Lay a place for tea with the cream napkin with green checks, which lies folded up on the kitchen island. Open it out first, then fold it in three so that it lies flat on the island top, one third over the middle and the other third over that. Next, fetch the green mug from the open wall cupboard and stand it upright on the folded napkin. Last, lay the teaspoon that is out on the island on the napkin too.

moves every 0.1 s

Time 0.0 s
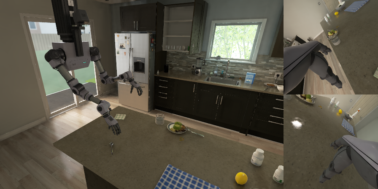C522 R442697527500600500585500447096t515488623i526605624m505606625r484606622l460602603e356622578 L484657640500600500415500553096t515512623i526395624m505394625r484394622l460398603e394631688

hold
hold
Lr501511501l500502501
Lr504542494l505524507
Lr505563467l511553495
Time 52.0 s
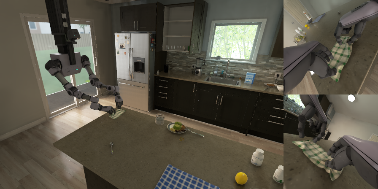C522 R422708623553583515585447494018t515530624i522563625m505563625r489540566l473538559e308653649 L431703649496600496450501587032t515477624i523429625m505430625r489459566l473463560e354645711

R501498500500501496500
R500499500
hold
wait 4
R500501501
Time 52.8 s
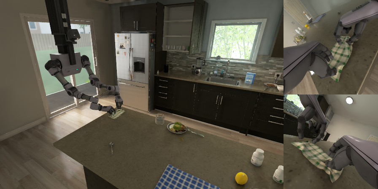C522 R422708623555582514583445494018t515530624i522563625m505563625r489540566l473538559e307654649 L432703649496600496450501587032t515477624i523429625m505430625r489459566l473463560e354645711

hold
hold
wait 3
R499500500t500504500i500496500m500497500
Rt500505500i500495500m500496500
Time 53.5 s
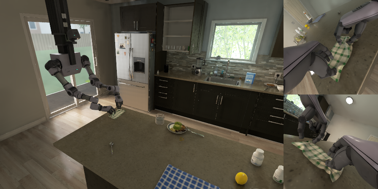C522 R422708623555582514583445494014t515532624i522561625m505562625r489540566l473538559e307654649 L432703649496600496450501587032t515477624i523429625m505430625r489459566l473463560e354645711

R498501500t500505500i500495500m500495500
R498502500t500505500i499495500m500495500
R498502500t500505500i499495500m500495500
R498501500t500505500i499494500m500495500
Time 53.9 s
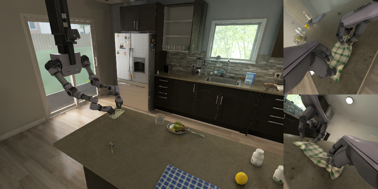C522 R421709623555582514583445494002t515538625i521555626m505555625r489540566l473538559e307654649 L432703649496600496450501587032t515477624i523429625m505430625r489459566l473463560e354645711

R498501500t500505500i499494500m500495500
Rt500505500i499494499m500495500
Rt500507499i499493498m500495500
R500500500t500504499m500494499
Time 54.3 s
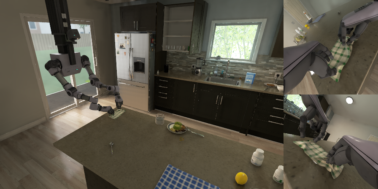C522 R421709624555582514583445494000t515539626i521552626m505552627r489540566l473538559e306655650 L432703649496600496450501587032t515477624i523429625m505430625r489459566l473463560e354645711

Rt502515495i499490497m500493497r500500499l500500499
Rt503527489i499485494m500488493r500500497l500500497
Rt505536483i498481491m500485490
Rr500500497l500500498
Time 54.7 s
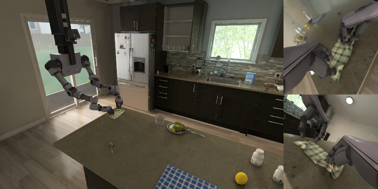C522 R421709624555582514583445494000t514539626i521551626m505550626r489540563l473538557e306655650 L432703649496600496450501587032t515477624i523429625m505430625r489459566l473463560e354645711

Rr500500497l500500498
Rl500500498
Rr500500497l500500498
Rl500501498
R501498500500499502500r500501497l500501498
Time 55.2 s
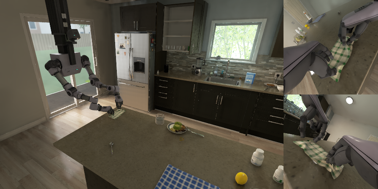C522 R421709624555582514583445494000t515539626i521552626m505551626r489540559l473538554e306655650 L432703649496600496450501587032t515477624i523429625m505430625r489459566l473463560e354645711

R503494498500498509500l500501498
R506490496500498515500r500501498l500501498
R507489496500498517500r500501499
R506489496500497517500r500501499l500501499
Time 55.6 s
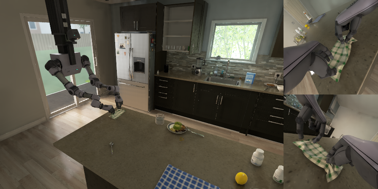C522 R422706622539591516592461497000t515539625i521552626m505550626r488542557l472539551e312650650 L432703649496600496450502586032t515477624i523429625m505430625r489459566l473463560e354645711

R505489496500497517500r500501499l500501499
R505491496500498515500
R503495498
hold
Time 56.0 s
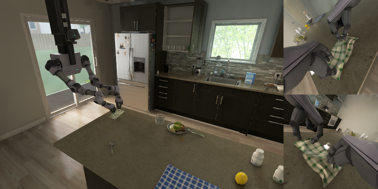C522 R423702621521596517598479499000t515539625i521552626m505550626r488543556l472540551e320642647 L432703649496600496450502586032t515477624i523429625m505430625r489459566l473463560e354645711

R498501500500500501500
R500500500
hold
hold
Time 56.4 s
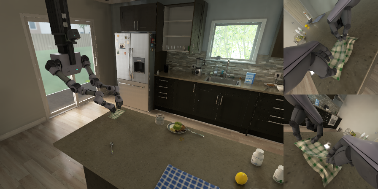C522 R423703621520596517598480499000t515539625i521552626m505550626r488543556l472540551e320642646 L432703649496600496450501587032t515477624i523429625m505430625r489459566l473463560e354645711

hold
hold
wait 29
L498500499496499499500t500502501i500498500m500498500
L495500498492498497500
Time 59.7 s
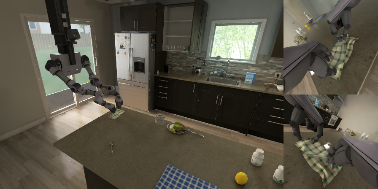C522 R423703621520596517598480499000t515539625i521552626m505550626r488543556l472540551e320642647 L431703648497600494449504586033t515477624i523429625m505429625r489459566l473463560e353646712

L492501497488498496500
L491501495485497495500
L491501496483497494500
L490501496483497494500
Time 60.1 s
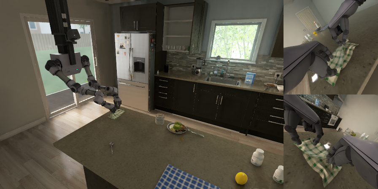C522 R423703621520596517598480500000t515539625i521552626m505550626r488543556l472540551e320642646 L428703646505596474447525581036t515479625i523427625m505428625r489459566l473463560e344653716

L490501496484496494500
L491501495484496495500
L494501496488498497500
L498500499
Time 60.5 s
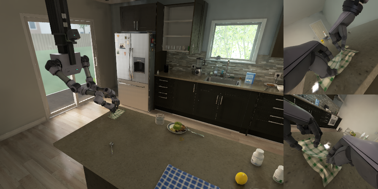C522 R423703621520596517598480499000t515539625i521552626m505550626r488543556l472540551e320642646 L425703643513588454446545571036t515479625i523427625m505428625r489459566l473463560e337659721

hold
L499500500500500500500
hold
hold
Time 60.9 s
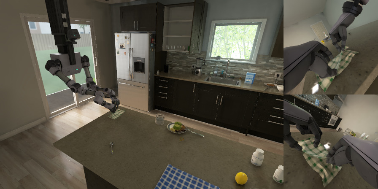C522 R423703621520596517598480499000t515539625i521552626m505550626r488543556l472540551e320642647 L425703643513588454446546571036t515479625i523427625m505428625r489459566l473463560e336659721

hold
hold
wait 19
L499501498496501499500
L497502496492502498500
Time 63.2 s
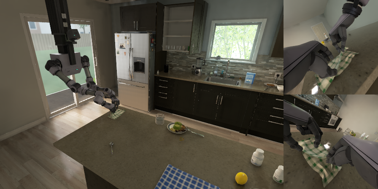C522 R423703621520596517598480499000t515539625i521552626m505550626r488543556l472540551e320642647 L424703643514586450447549569036t515479625i523427625m505428625r489459566l473463560e337659722

L494504495489503497500
L493504494487504496500
L495506495489503497500
L499507496493502498500
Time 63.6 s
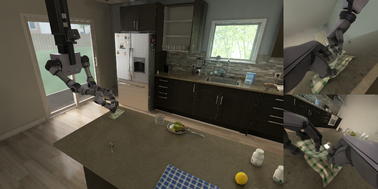C522 R423703621520596517598480499000t515539625i521552626m505550626r488543556l472540551e320642647 L422705640515576437453562563036t515479625i523427625m505428625r489459566l473463560e338660726

L503506496
L505504496
L506502497
L507500499
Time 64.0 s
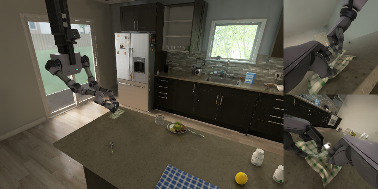C522 R423703621520596517598480499000t515539625i521552626m505550626r488543556l472540551e320642647 L424707638515575435454563562036t515479625i523427625m505428625r489459566l473463560e343659726

L508499500
L508499501
L507499501
L504500501
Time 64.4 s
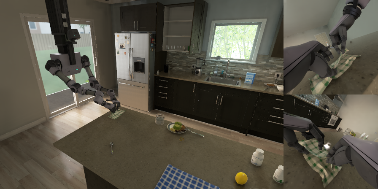C522 R423703621520596517598480499000t515539625i521552626m505550626r488543556l472540551e320642647 L427706639515575436453563562036t515479625i523427625m505428625r489459566l473463560e346657726

hold
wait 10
L502499501
L504498503
L506498505
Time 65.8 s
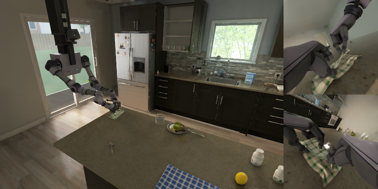C522 R423703621520596517598480499000t515539625i521552626m505550626r488543556l472540551e320642647 L428706639515575436453563562036t515479625i523427625m505428625r489459566l473463560e347657726

L505498505
L505498504
L504499503
L503499502
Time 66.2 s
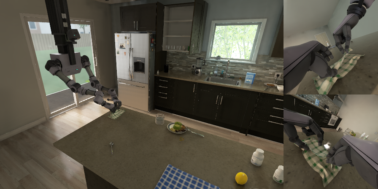C522 R423703621520596517598480499000t515539625i521552626m505550626r488543556l472540551e320642647 L430705641515575436454563562036t515479625i523427625m505428625r489459566l473463560e349656727

hold
hold
hold
L499501501t500495500i500504500m500503500
L499502502t500493500i499505500m500505500
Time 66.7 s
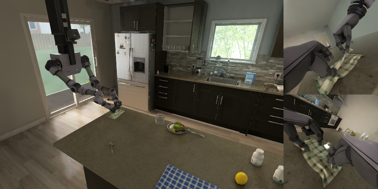C522 R423703621520596517598480499000t515539625i521552626m505550626r488543556l472540551e320642647 L430705641515575436454563562032t515476625i523429625m505429625r489459566l473463560e349656727

L499502502t500493500i499505500
L499501502t500494500i499506500m500505500
L499501502t500495500i499506500m500505500
L499502502t500495500i499506500m500505500
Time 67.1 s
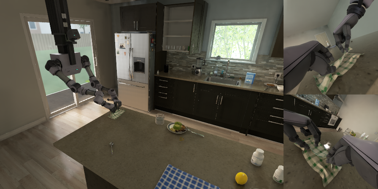C522 R423703621520596517598480499000t515539625i521552626m505550626r488543556l472540551e320642647 L430706642515575436453563562017t515469625i522437626m505436625r489459566l473463560e348657728

L499502501t500494500i499506500m500505500
L499502501t500494500i499506500m500505500
L498502502t500494500i499506500m500505500
Lt500494500i499506500m500505500
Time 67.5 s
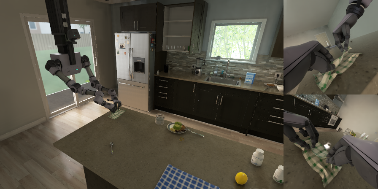C522 R423703621520596517598480499000t515539625i521552626m505550626r488543556l472540551e320642647 L429707643515575436453563562003t515462625i521444626m505442625r489459566l473463560e348657728

L499502502t500494499i499507499m500505500
L499502502t500493499i499507499m500505500
Li499507499m500505500
Lt500493499m500505500
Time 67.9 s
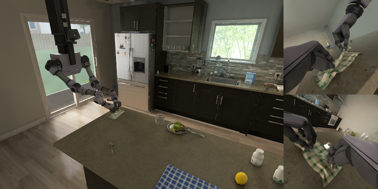C522 R423703621520596517598480499000t515539625i521552626m505550626r488543556l472540551e320642647 L429707644515575436454563562000t514460626i521447626m505448626r489459566l473463560e347658729

Lt500498499i500504499m500506500
Lt501490497i499507498m500503498
Lt503478492i499513495m500508495r500500498l500500498
Lt504467486i499518493m500512492r500500497
Lt505464483i498520491m500514491l500500497
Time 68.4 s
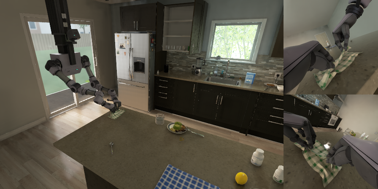C522 R423703621520596517598480499000t515539625i521552626m505550626r488543556l472540551e320642647 L429707643515575436454563562000t514459625i521447626m505450625r489459564l473463558e347658729

Lr500500497
Lr500500497l500500498
Lt506467484l500500498
Lr500500497l500500498
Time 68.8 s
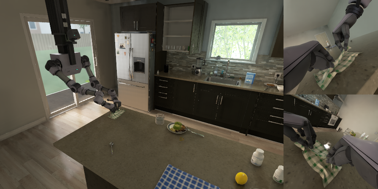C522 R423703621520596517598480499000t515539625i521552626m505550626r488543556l472540551e320642647 L429707643515575436454563562000t513456625i521447626m505448626r489459561l473463556e347658729

Ll500500498
Lr500499497l500499498
L501499500503500501500l500499498
L503497499507501503500r500499498l500499498
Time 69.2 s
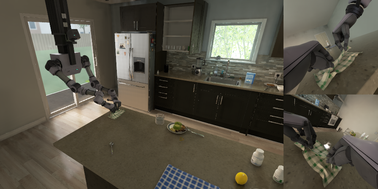C522 R423703621520596517598480499000t515539625i521552626m505550626r488543556l472540551e320642647 L429707643515576437453562563000t512456625i521448626m505448626r488459557l473462553e347658728

R499499499499499502500 L506494497511501505500r500499499
L508493496514501506500r500499499l500499499
R500499499499500502500 L509492496517501507500
R500501499499500503500 L508493497517502507500l500499499
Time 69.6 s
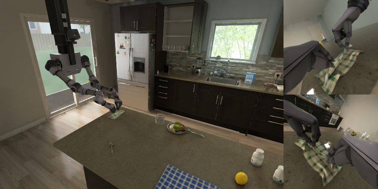C522 R423703621517597517598482500000t515539625i521552626m505550626r488543556l472540551e321642647 L431705643506588452450544574000t512455624i521448626m505448626r488457556l472461551e349654722

R500500499 L508493497517502507500l500499499
R500500499500499502500 L509493497518502507500
R499500498500500502500 L507494497515501505500
R499500498499500502500 L506495499512501504500
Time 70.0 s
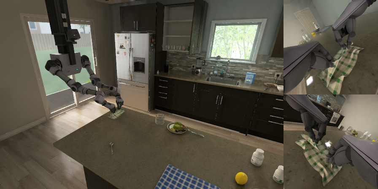C522 R423703621514598516599485501000t515540625i521552626m505550625r488543556l472540551e322640646 L434703642496596474449521583000t512455624i521447626m505448626r488457556l472460551e357644714

L503498501507501502500
R499500498 L502499501503500500500
hold
hold
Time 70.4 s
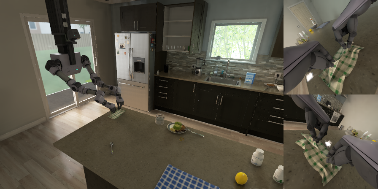C522 R423702621514598516599486501000t515540625i521553626m505550625r488543556l472540551e323639646 L434702642493598480448514585000t512455624i521447626m505447626r488457556l472460551e359641711

Lt507470485
hold
hold
hold
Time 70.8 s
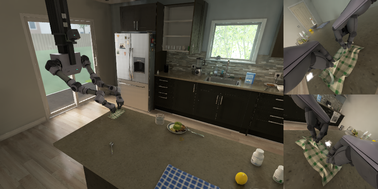C522 R423702621514598516599486501000t515540625i521553626m505550625r488543556l472540551e323639646 L435702642493598480448514584000t512454624i521447626m505447626r488457556l472460551e359641711

hold
hold
hold
hold
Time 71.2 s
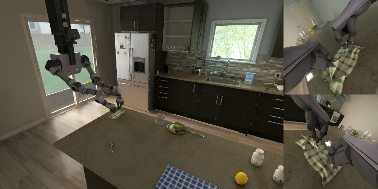C522 R423702621514598516599486501000t515540625i521553626m505550625r488543556l472540551e323639646 L435702641493598480448514584000t512455624i521447626m505447626r488457556l472460551e359641711

hold
hold
hold
hold
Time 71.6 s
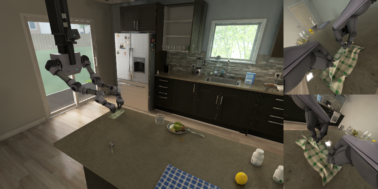C522 R423702621514598516599486501000t515540625i521553626m505550625r488543556l472540551e323639646 L435702642493598480448514584000t512455624i521447626m505447626r488457556l472460551e359641711

hold
hold
hold
hold
